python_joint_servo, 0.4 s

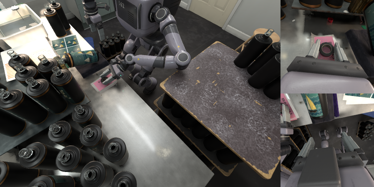R joints 118 0 -97 77 -61 89 -104, 401 47 189, 0 0 -100, 0 -100 0, 94. L joints 49 67 -68 121 16 -41 -115, 523 253 38, 85 -24 -47, -27 -96 1, 47. Torso joints 224. Camera 692 775 705, -35 -39 -85, -76 65 2
right.servo_j([2.054, -0.009, -1.693, 1.352, -1.073, 1.562, -1.812])
right.gripper.move(0.094)
left.servo_j([0.861, 1.166, -1.190, 2.111, 0.271, -0.716, -2.008])
left.gripper.move(0.047)
torso.move(0.224)

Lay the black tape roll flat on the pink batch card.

right.servo_j([2.053, -0.009, -1.693, 1.351, -1.073, 1.562, -1.813])
left.servo_j([0.850, 1.162, -1.192, 2.103, 0.255, -0.708, -2.001])
left.gripper.move(0.034)
